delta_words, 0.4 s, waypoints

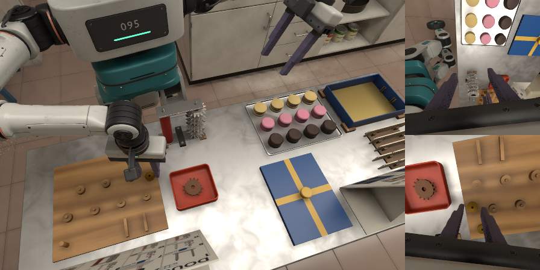R -138 646 263, 0 100 1, -100 0 2, 40. L 208 460 509, -37 91 -20, 48 0 -88, 72. Base. Camera 1573, 2 86 51, 100 -2 0

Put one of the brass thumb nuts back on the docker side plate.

R down 23 near 1 tipaway 0 L right 0 tipaway 0 B500500500
